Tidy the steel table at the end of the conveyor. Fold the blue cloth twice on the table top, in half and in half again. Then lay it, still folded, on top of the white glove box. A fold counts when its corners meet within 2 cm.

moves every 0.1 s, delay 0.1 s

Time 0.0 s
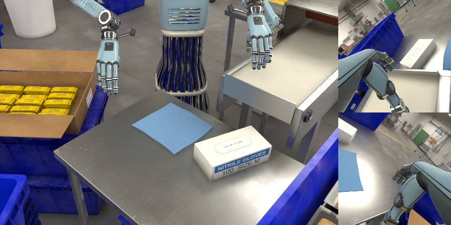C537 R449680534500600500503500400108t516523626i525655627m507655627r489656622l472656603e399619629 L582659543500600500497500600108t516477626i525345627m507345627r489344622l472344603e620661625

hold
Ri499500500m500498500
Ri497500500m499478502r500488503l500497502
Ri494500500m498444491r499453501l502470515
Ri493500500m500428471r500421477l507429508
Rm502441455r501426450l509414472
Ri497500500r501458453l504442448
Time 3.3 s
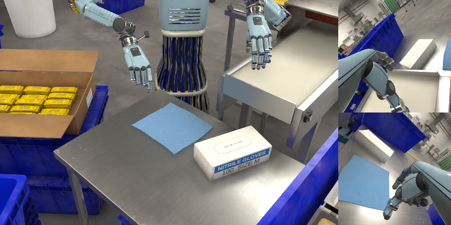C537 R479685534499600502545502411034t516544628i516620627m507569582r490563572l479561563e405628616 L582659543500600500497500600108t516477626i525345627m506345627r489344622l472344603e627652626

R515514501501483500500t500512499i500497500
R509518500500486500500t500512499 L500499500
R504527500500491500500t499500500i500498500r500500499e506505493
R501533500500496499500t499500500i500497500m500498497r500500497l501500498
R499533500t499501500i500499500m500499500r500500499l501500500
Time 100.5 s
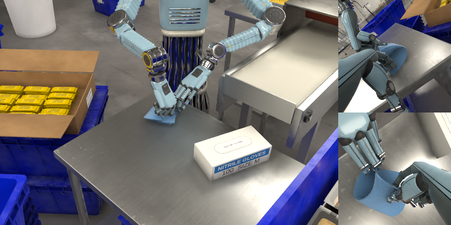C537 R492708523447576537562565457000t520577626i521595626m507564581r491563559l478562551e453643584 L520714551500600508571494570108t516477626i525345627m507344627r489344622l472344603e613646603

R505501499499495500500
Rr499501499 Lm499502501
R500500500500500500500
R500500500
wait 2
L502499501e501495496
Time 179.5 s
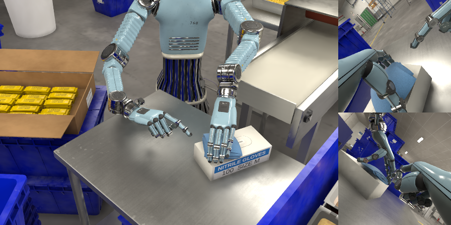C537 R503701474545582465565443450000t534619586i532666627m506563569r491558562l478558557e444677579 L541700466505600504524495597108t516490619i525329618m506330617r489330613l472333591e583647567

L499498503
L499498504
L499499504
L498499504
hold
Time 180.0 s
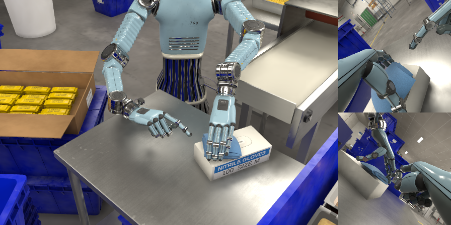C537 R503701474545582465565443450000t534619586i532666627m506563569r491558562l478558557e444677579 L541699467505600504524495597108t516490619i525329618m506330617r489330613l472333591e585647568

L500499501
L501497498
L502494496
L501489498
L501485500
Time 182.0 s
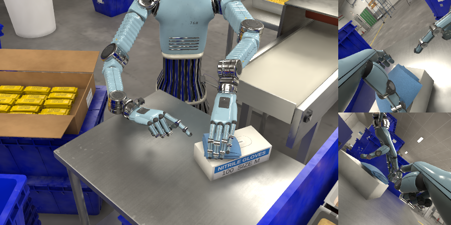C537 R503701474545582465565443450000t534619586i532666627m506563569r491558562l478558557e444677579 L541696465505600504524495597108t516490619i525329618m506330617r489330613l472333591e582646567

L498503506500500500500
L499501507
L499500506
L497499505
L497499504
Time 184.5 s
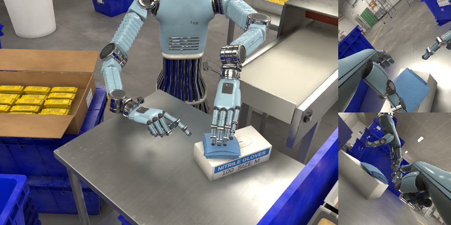C537 R501699475544583466565444448000t534619586i532666627m506563569r491558562l478558557e441677580 L543683469505600504524495597108t516490619i525329618m506330617r489330613l472333591e589639569

R476479518504503505500e460474515 L496475507
R476479518504503504500e463469515 L497475508e504484502
R477478518504504504500e468468515 L497476509e505484503
R478478518505503504500e473467515 L495477511
R479479516504503504500 L495479513
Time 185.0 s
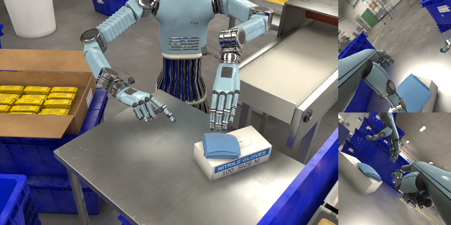C537 R487688485534589468565454439000t534619586i532666627m506563569r491558562l478558557e420663589 L541670473505600504524495597108t516490619i525329618m506330617r489330613l472333591e591631570

R480480515504503504500 L496481513
R483482514504502504500 L496483512
R490488509 L497490508
R497496503501500501500
hold
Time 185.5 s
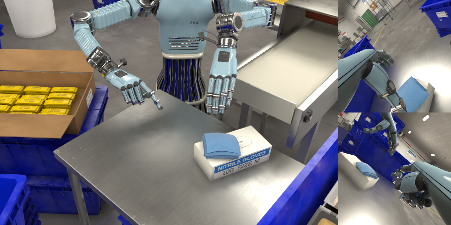C537 R478679493526593473564462434000t534619586i532666627m506563569r491558562l478558557e410648596 L539660479505600504524495597108t516490619i525329618m506330617r489330613l472333591e593626571

hold
hold
hold
Rt500499503i499500500m500500501
Rt499485521i497497501m500501514r499500506l501499501
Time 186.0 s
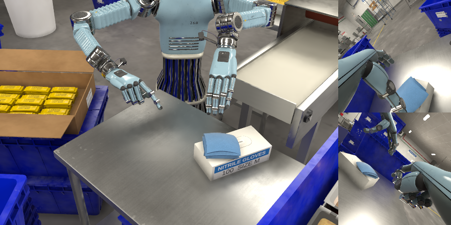C537 R478679492526593474565463433000t534619586i532666627m506563569r491558562l478558557e410648596 L539661479505600504524495597108t516490619i525329618m506330617r489330613l472333591e593626571

Rt494455539i495493501m499523545r499507532l502497519
Rt487426538i494492500m500559557r496545560l500516551
Rt485426521i496497498m500580541r498579554l495563558
Rt488448504i498496499m501561515r498587525l490600523
Rt494473497m502530500r501555500l495575497
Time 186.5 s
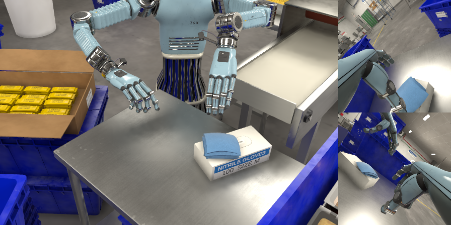C537 R478679492526593474565463433086t521541630i525658627m506630631r487616628l478595619e410648596 L539661479505600504524495597108t516490619i525329618m506330617r489330613l472333591e593626571

Rt497488497m500517497
Rr501508497l501510493
Rm500508498
Rl499505497
hold
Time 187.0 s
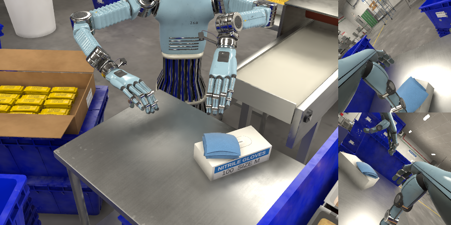C537 R478679492526593474565463433108t516523627i525655627m506655627r489655623l472655604e410648596 L539661479505600504524495597108t516490619i525329618m506330617r489330613l472333591e593626571

hold
Rl500501499
hold
Rl500501499
hold
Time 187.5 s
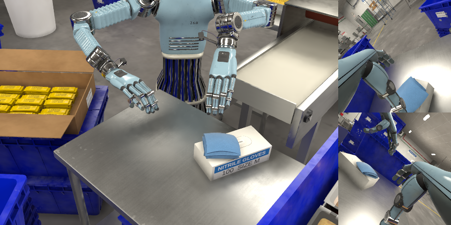C537 R478679492526593474565463433108t516523627i525655627m506655627r489656623l472655604e410648596 L539661479505600504524495597108t516490619i525329618m506330617r489330613l472333591e593626571

hold
hold
hold
hold
hold
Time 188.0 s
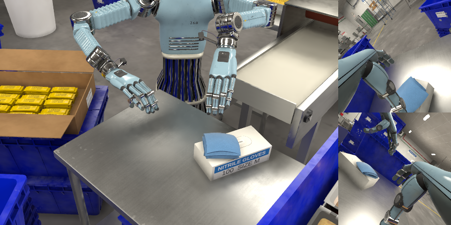C537 R478679492526593474565463433108t516523627i525655627m506655627r489656623l472654604e410648596 L539661479505600504524495597108t516490619i525329618m506330617r489330613l472333591e593626571

done
